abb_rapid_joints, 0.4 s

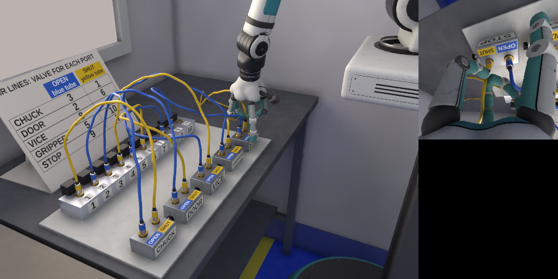R joints -15 35 130 -45 15 40, 456 62 948, 12 -16 -98, 94 34 6, 5, tips 0 -11 131, 99 -32 140, 6 6 129, -7 10 132, -99 -32 140. Torso joints 840. Base. Camera 51 1040 1442, 42 -77 -47, -88 -47 -1
MoveAbsJ [-15.4,34.8,130.0,-45.3,14.9,39.9], vmax, fine, tool0;
g_MoveTo 4.6;
Set_thumb [0.0,-10.6,131.1];
Set_index [98.8,-32.4,140.1];
Set_middle [5.8,5.8,129.0];
Set_ring [-6.6,10.1,132.1];
Set_little [-98.6,-32.3,140.2];
Set_torso [840.2];
Set_base [0.0,0.0,0.0];

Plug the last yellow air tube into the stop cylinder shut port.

MoveAbsJ [-9.7,31.0,130.3,-16.9,15.4,6.6], vmax, fine, tool0;
g_MoveTo 30.3;
Set_thumb [0.0,-22.6,132.2];
Set_index [112.3,-36.5,129.5];
Set_middle [13.6,18.9,133.1];
Set_ring [-13.1,18.2,131.8];
Set_little [-113.0,-37.1,129.1];
